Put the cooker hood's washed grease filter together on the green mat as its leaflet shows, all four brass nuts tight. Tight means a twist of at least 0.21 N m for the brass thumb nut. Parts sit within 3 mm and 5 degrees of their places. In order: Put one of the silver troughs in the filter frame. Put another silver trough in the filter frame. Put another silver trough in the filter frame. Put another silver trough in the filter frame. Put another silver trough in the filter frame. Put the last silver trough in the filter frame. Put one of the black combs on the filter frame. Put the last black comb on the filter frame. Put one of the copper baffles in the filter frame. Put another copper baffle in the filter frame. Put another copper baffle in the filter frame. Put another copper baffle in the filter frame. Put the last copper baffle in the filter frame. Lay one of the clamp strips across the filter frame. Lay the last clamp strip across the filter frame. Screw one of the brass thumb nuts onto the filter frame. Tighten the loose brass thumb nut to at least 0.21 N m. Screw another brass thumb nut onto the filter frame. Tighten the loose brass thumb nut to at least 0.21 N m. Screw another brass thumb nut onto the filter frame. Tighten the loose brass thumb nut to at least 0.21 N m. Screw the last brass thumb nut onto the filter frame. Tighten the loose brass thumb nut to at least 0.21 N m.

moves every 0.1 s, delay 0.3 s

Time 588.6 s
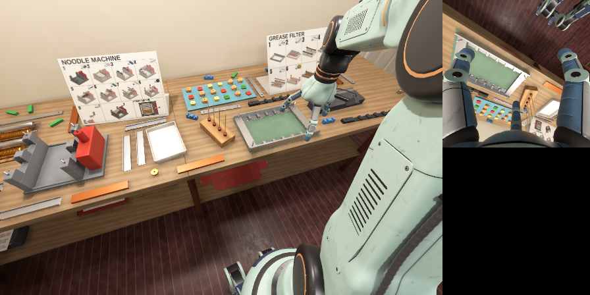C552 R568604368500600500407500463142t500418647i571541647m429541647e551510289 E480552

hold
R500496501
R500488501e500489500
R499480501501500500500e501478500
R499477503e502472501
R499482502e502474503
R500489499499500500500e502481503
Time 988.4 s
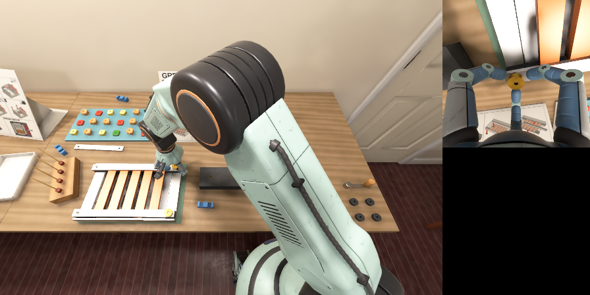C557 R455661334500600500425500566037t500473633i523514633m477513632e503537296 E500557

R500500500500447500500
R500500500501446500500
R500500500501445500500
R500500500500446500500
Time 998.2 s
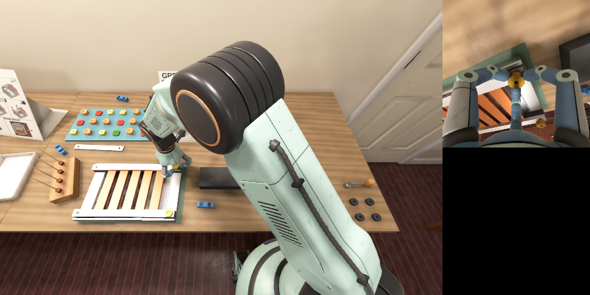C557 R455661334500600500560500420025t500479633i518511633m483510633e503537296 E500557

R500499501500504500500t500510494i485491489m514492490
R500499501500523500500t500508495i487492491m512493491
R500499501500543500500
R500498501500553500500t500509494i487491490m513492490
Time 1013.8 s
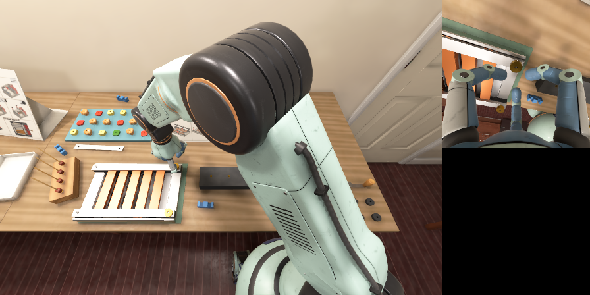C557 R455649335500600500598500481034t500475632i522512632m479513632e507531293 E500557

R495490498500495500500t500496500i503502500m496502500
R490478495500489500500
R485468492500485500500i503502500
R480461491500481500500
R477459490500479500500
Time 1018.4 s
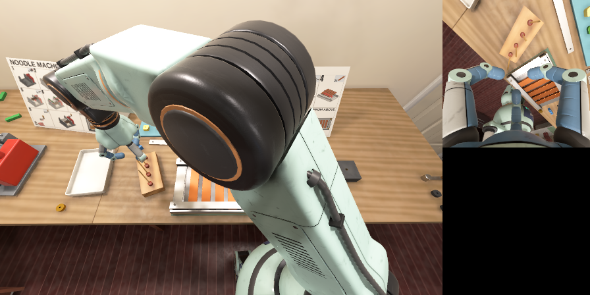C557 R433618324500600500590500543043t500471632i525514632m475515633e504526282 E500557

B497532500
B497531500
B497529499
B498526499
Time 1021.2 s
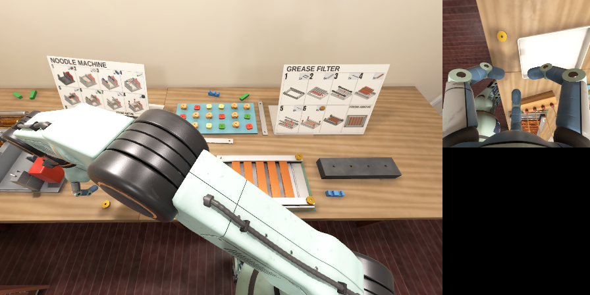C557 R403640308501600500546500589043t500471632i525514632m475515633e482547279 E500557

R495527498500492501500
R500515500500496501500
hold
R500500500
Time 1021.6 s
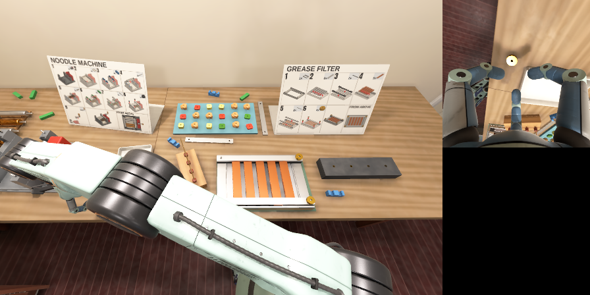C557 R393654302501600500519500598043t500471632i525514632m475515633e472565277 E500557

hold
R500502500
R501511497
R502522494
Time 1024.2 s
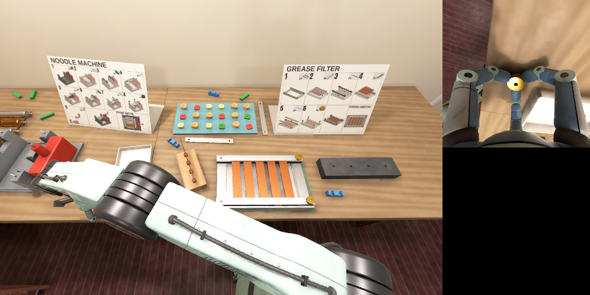C557 R394673299500600500517500599022t500481631i516509631m483509631e469573276 E500557

R500471500
R500467500
R500469500
R500481500
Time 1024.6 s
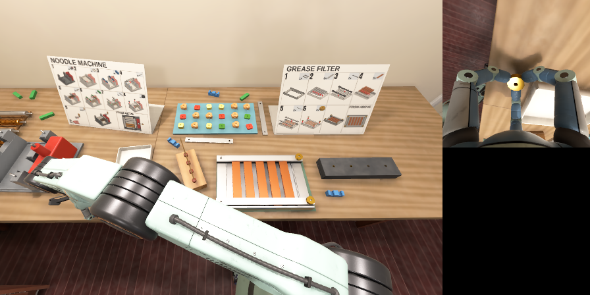C557 R394668299500600500517500599022t500481631i516509631m483509631e470570276 E500557

hold
hold
R500500500
R501498500500499500500
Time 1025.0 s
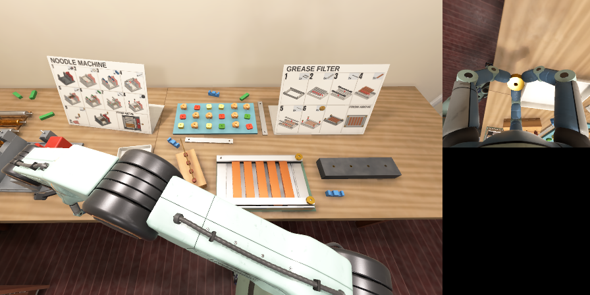C557 R394655300500600500517500599022t500481631i516509631m483509631e472563276 E500557

R506492504500493500500
R514484509500485500500
R522475514500477500500
R527470518500471500500t500505498i492497496m508496496
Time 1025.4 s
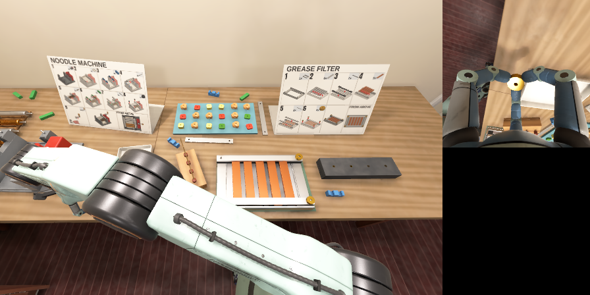C557 R394655299500600500516500599022t500481631i516509631m483509631e472563276 E500557

R531469521499468500500t500506497i491496495m509495495
R532472522499468499500t500507496i490495494m510495494
R533475523500468499500
R534477524500468499500
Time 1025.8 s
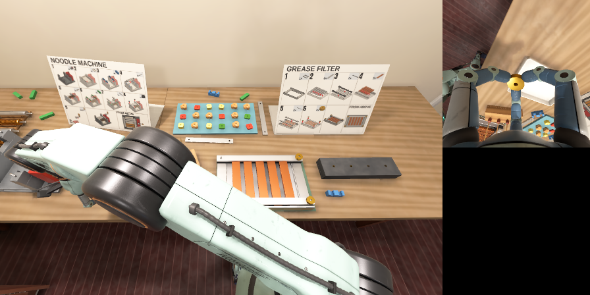C557 R402645305499600500484499599022t500481631i516509631m483509631e479551278 E500557

R536480526500468500500m511494494
R537483527500468500500
R537486527500469499500
R538488528500468499500
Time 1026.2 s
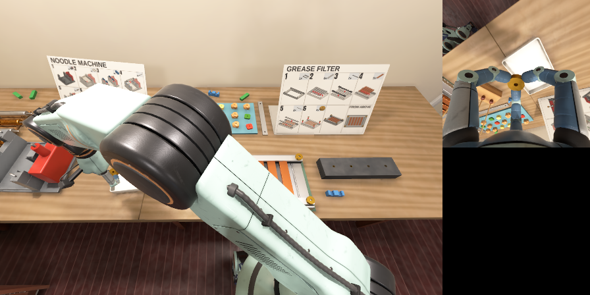C557 R416634316500600500440500580021t500482631i516509631m483509631e490539282 E500557

R538489527500467499500
R538489526500467499500
R540488525500467499500
R541487523500468500500
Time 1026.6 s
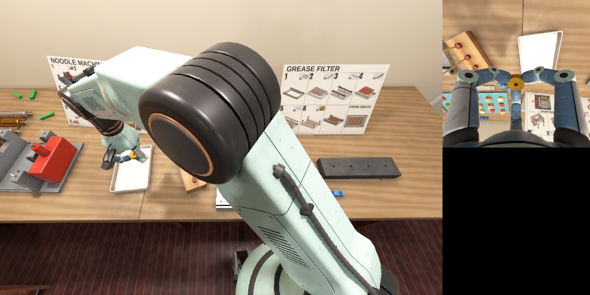C557 R430628326499600500412499548021t500482631i516509631m483509632e501531286 E500557

R541486522500468500500
R540486519500468499500
R541486517500468499500
R544487515500467499500
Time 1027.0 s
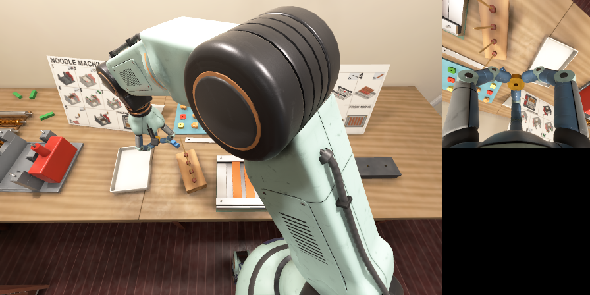C557 R450622339499600500400499495021t500482631i516509631m483509632e511525288 E500557

R545494511500467500500
R544505506500468500500
R541518501500468499500
R536528496501468499500
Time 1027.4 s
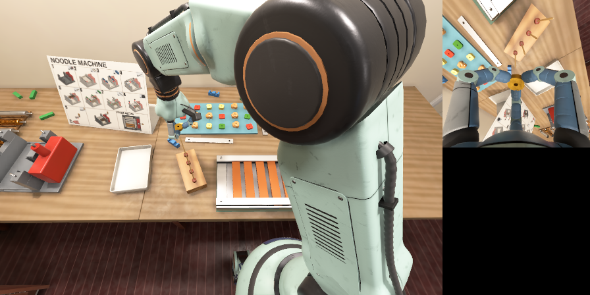C557 R467617347500600500414499449021t500482631i516509631m483509632e522520289 E500557

R529535491501468500500
R525538488500468500500
R521540488500468500500t500506497i490497494m511494492
R520541489500468500500
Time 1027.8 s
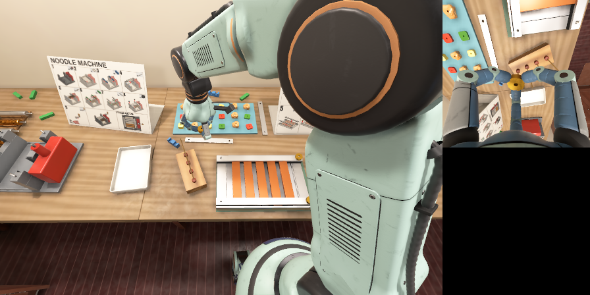C557 R485624349500600500447500415021t500482631i516509631m483509632e529517288 E500557

R517540491500470499500
R513538493500473500500
R506532496501480500500
R502524498501488500500
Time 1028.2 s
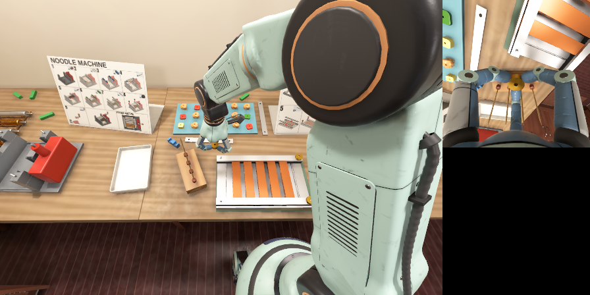C557 R495641344499600500493499400021t500482631i516509631m483509631e530518292 E500557

R500514499500495500500
hold
hold
hold
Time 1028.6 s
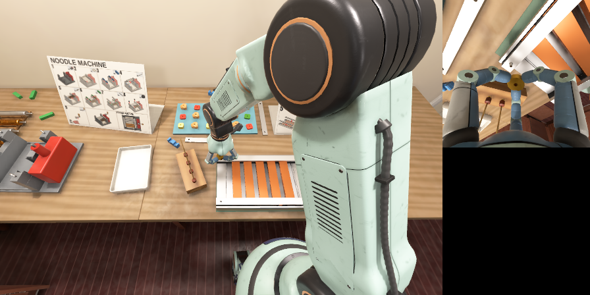C557 R499655342500600500524500403021t500482631i516510631m483509631e527523298 E500557

R500501504
R501503508501500500500
R501504510
R501504510
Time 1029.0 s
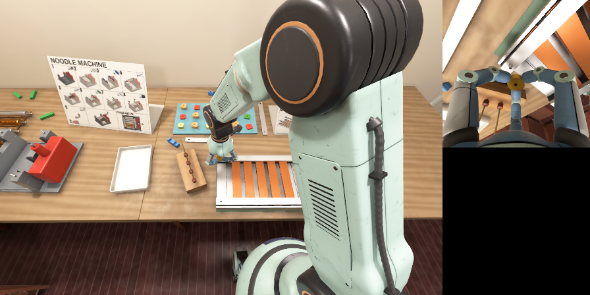C557 R499656342500600500525500403021t500482631i516510631m483509631e527524298 E500557

R501504506
R500503502
R500503500
R500503500
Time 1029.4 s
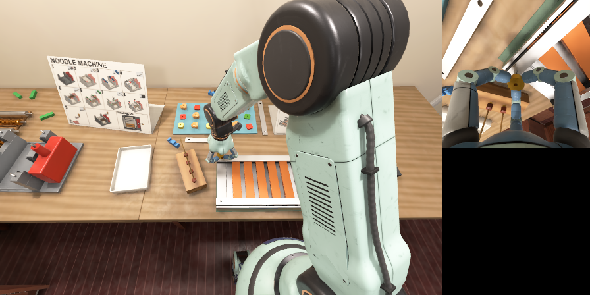C557 R499658346500600500525500403021t500482631i516510631m483509631e527526301 E500557

R500504500
R500504500
Rt500507497i491494495m510495495
Ri492494496
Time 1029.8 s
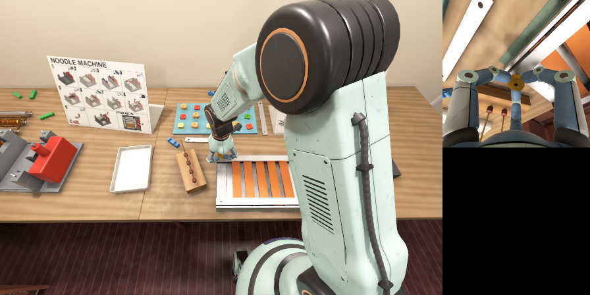C557 R499659346500600500525501403021t500482631i516510631m483509631e526527302 E500557

hold
Rm511494493
hold
R500501499i490496496
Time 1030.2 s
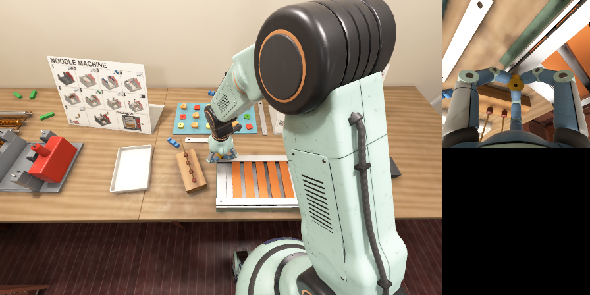C557 R499660347500600501525501403019t500483631i514508630m484509631e526527302 E500557

R500500499
R502501500
R503501500
R501501501i489496493m512492492
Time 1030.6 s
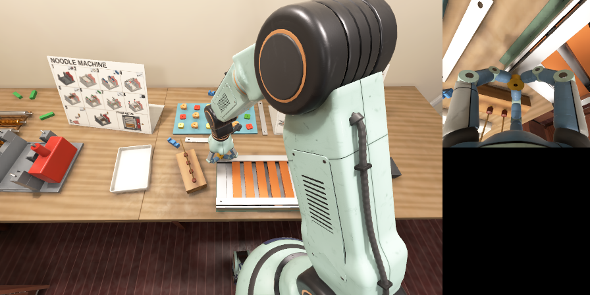C557 R499660346500600501525501403021t500482632i515508631m483510632e526527302 E500557

R499500502
R498500502
R497499501t500506497i491497496m511494494
R496500500
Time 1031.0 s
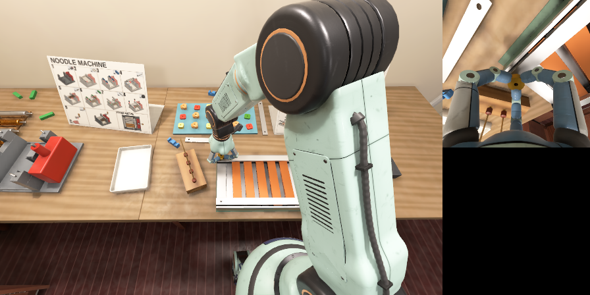C557 R500660347500600501525501403018t500483631i514508631m485509631e526527302 E500557

R496500499i490496495m511493493
R497500498t500507496m511492492
R498501497
R500501497i488497494m511491491
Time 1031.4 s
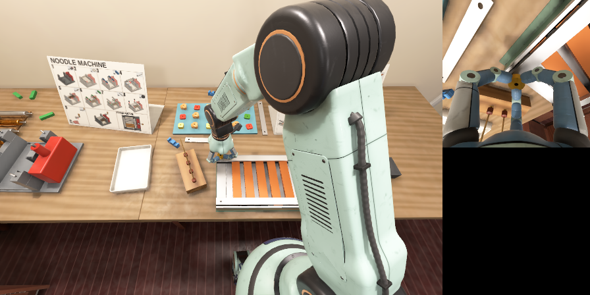C557 R499660347500600500525500403017t500484631i514508631m485509632e526528302 E500557

R501501497
R501501498
R501501499i487498494
R500502500
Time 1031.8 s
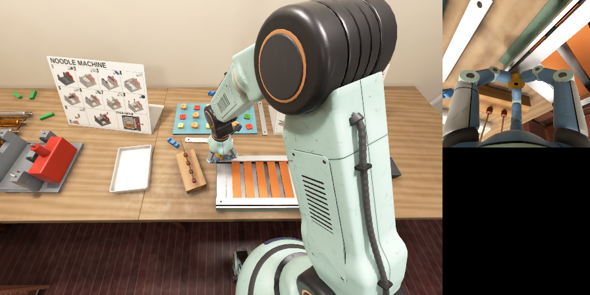C557 R499660346500600501525501403020t500483632i516507631m484510633e526527302 E500557

R498503500
hold
hold
hold
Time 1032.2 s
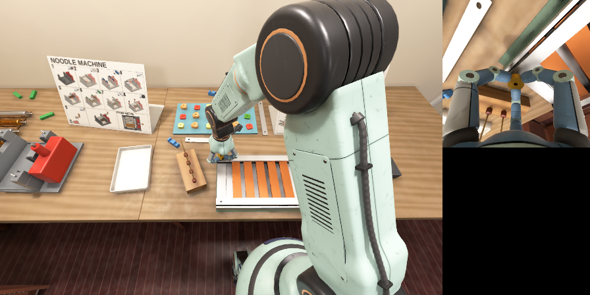C557 R499660346500600501525501403020t500482632i515509631m483509633e526527302 E500557

R499500500
R499501500500504500500
R499501500500522500500
R499501500500543500500
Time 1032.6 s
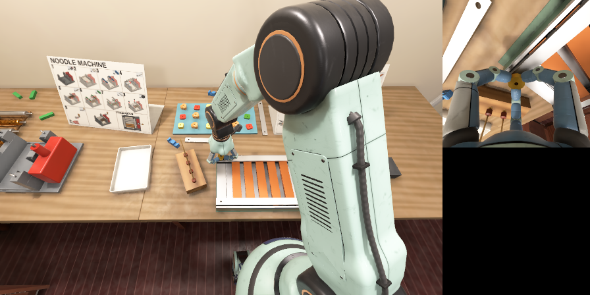C557 R499661346500600500525500403021t500482632i515509632m483509633e526528302 E500557

R499501500500553500500
R499500500500556500500t500508495i486497492
R498500500500556500500
R498501501500555500500
